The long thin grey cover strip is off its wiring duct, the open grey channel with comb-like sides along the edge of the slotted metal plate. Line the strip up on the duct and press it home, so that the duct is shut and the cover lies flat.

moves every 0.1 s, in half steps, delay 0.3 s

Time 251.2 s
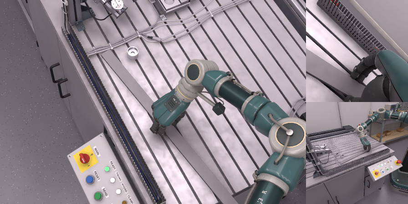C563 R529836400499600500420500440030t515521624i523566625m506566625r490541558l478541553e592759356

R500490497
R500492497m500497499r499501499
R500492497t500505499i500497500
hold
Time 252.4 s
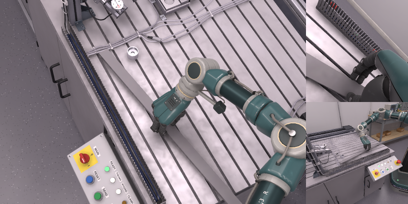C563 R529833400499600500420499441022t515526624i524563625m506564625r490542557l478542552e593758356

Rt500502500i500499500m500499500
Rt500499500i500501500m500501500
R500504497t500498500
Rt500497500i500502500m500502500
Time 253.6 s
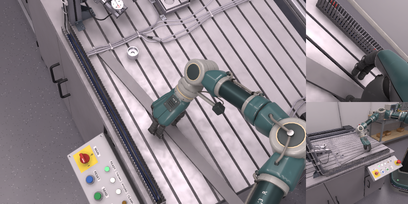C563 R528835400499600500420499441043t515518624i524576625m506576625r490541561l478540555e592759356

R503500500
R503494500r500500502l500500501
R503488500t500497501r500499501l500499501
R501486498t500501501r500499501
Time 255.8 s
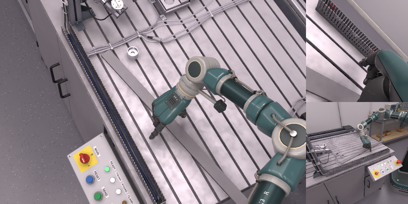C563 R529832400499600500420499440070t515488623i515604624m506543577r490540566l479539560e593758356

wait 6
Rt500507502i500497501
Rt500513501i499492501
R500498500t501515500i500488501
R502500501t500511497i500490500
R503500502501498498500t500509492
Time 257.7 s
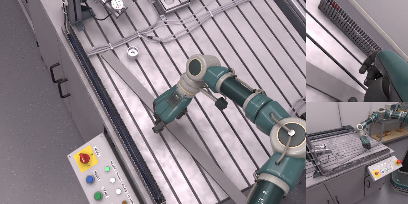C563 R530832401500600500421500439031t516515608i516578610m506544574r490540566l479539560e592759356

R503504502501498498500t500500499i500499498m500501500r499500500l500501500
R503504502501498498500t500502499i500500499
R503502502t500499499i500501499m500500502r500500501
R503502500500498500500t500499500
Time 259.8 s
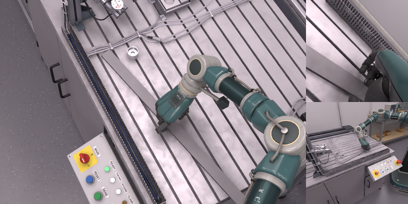C563 R532837403500600500423500436028t516517607i516577607m506543574r490541566l478540560e590760358

R500510497
R500508497
hold
R501502498
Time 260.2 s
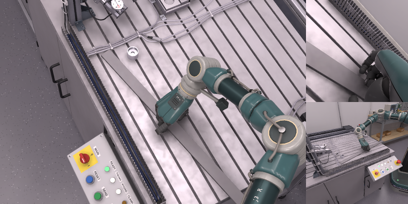C563 R532840403500600500423500436028t516517607i516577607m506543574r490541566l478540560e589761358

R501502498t500503500i500498501
Rt500505500i500495501
Rt501505500
Ri501495501
Ri501495500
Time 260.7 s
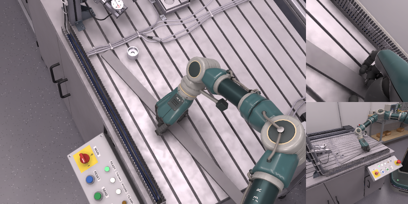C563 R532840403500600500423500436025t516519607i516575607m506543574r490541566l478540560e588761359

Rt500501500
Rt499496500i500495501
Rt500499500i500499500m500500499
Rt500502499i500498499m500500497r500500497l501500498
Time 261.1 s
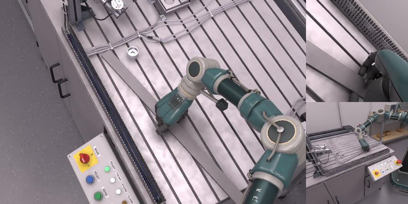C563 R532841403500600500423500436019t517522606i517570607m506543574r490541566l478540560e588761359

Rt500503499
Rt500504499i500496499m500500497r500500497l501500497
Rm500500497r500500497
Rm500500497l500500498
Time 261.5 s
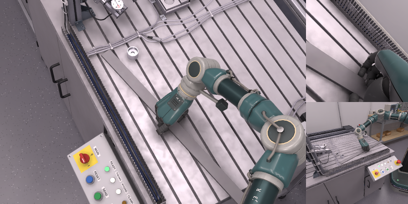C563 R532841403500600500423500436019t517522606i517568607m506544573r490541564l479540559e588761359

Rm500500497r500500497l500500498
hold
R500500497m500500497r500501497l500501498
R500498497
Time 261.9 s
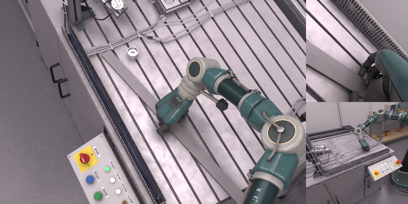C563 R532841404500600500423500436018t517523606i517568607m506544568r490540560l479540555e588761359

R500494497
R500490497m500501498r500501499l500501498
R500484497
R500482497
R500482497
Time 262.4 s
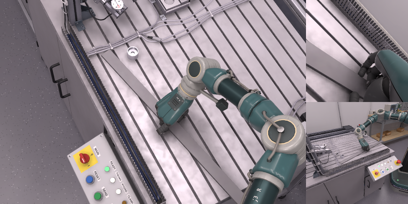C563 R532840404500600500423500436018t517523606i517568607m506544566r490541558l478541553e589761358

R500484497
R500488497
hold
hold
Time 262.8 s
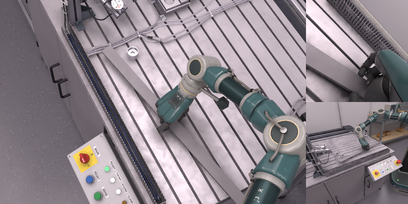C563 R532837404500600500423500436018t517523606i517568607m506545564r490542558l478542552e590760358

R500498497
hold
hold
R501496498
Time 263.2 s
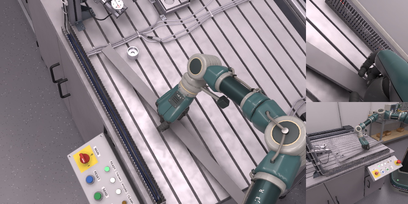C563 R532836403500600500423500436018t517523606i517568607m506545564r490542558l478541552e590760358

R501494498
R500492497
R500488497
R498484496498500499500
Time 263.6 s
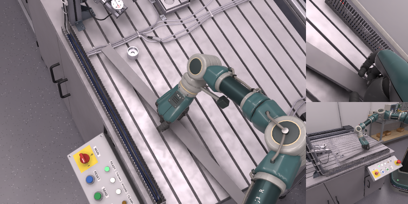C563 R532836403500600500423500436018t517523606i517568607m506545564r490542558l478541552e590760358

R496482495
R492482494497500500500
R489480492
R485478490499502502500
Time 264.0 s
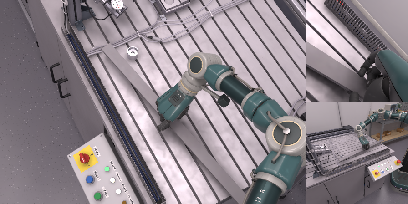C563 R532834403501600500423500436018t517523606i517568607m506545564r490542558l478541552e590759357

R482478487498502499500
R478478487498504499500
R475480487498504499500
R476482485499504502500
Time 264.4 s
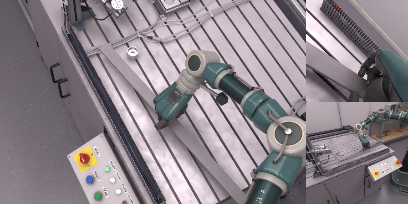C563 R530830402500600498422499437018t517523606i517568607m506545564r490542558l478541552e591759357

R474484481499504502500
R472488480500506500500
R470490481500506500500
R470494481500506500500
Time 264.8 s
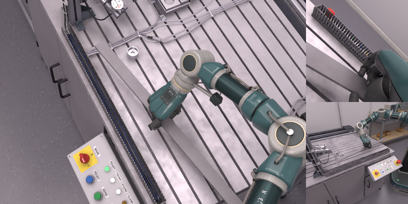C563 R525826399500600497421499439018t517523606i517568607m506545564r490542558l478541552e591759357

R467498481500506500500
R467498481500506500500
R467498481499506502500
R470498481499506502500
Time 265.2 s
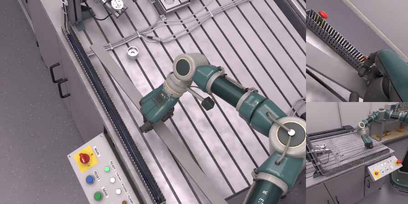C563 R519825396501600497418499442018t517523606i517568607m506545564r490542558l478541552e590758357

R470498481500506500500
R470498483500506500500
R469498488500506500500
R469498492502504501500
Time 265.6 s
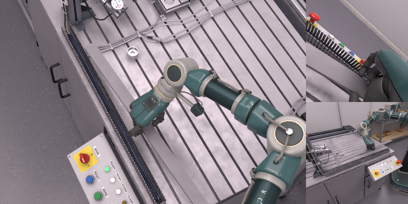C563 R513825393500600496416498445018t517523606i517568607m506545564r490542558l478541552e590759358

R468498497502504501500
R468498500500506500500
R469500505500506500500
R471500509
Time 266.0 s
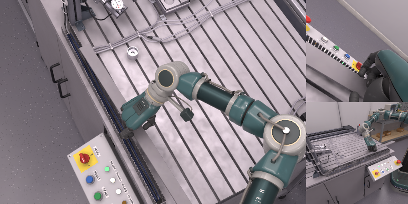C563 R505825391500600497414498449018t517523606i517568607m506545564r490542558l478541552e587760359

R473498513502504501500
R476496517
R479496519500502500500
R481498523500502500500
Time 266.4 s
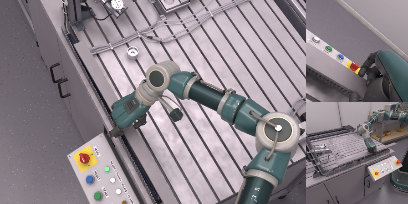C563 R499825393500600497412498452018t517523606i517568607m506545564r490542558l478541552e582762362

R483498524
R484498526t499501499i501495498
R484498526
R485500528
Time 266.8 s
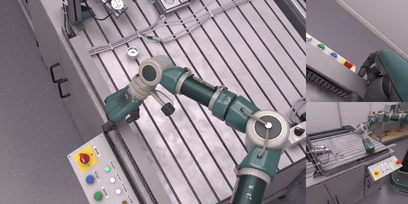C563 R495825397500600496412498453018t517523606i517568607m506545564r490542558l478541552e578763363

R485502528
R486502527
R487502525
R488502523
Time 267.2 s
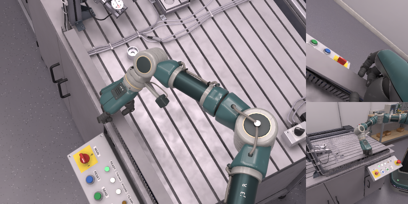C563 R491825404500600497411498454018t516523606i517568607m506545564r490542558l478541552e571767366

R489504522
R489504519
R491504516
R492502511
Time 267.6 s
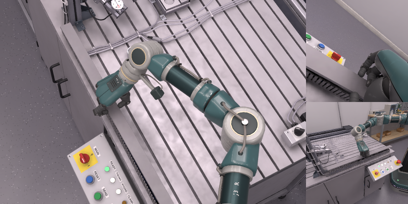C563 R489826410500600497411498454018t516523606i517568607m506545564r490542558l478541552e564769368

R496500509
R497500505
R498500503
hold
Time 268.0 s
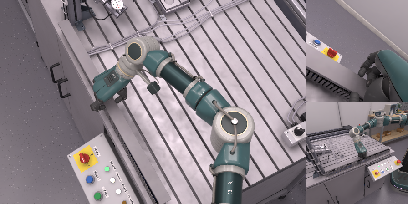C563 R487827413500600497411498454018t516523606i517568607m506545564r490542558l478541552e560771368

hold
hold
hold
hold
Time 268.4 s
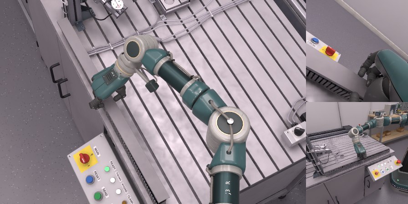C563 R486828414500600497411498454018t516523606i517568607m506545564r490542558l478541552e559772369

hold
R502496497
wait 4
R502500497
R502502497498502499500
R502504497
hold
R501502496501502498500
R501504496
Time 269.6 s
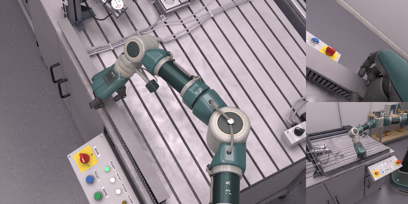C563 R486828414500600496411498454018t516523606i517568607m506545564r490542558l478541552e559772369

R502504497498502499500
R501504498
hold
R502502497
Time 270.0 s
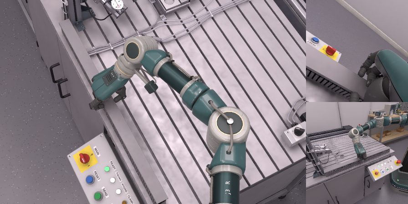C563 R486829414501600496411499455018t516523606i517568607m506545564r490542558l478541552e558772369

hold
hold
hold
R500498497501502498500
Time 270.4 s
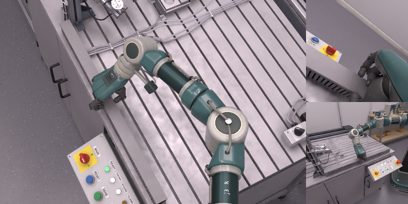C563 R486830414501600495410499455018t516523606i517568607m506545564r490542558l478541552e558772369

R500500497
hold
R501502496
hold
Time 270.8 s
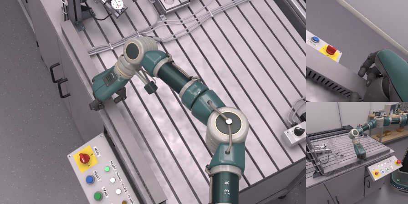C563 R486830414502600496410500456018t516523606i517568607m506545564r490542558l478541552e558772369

R501500498
R501500498
hold
R501500496
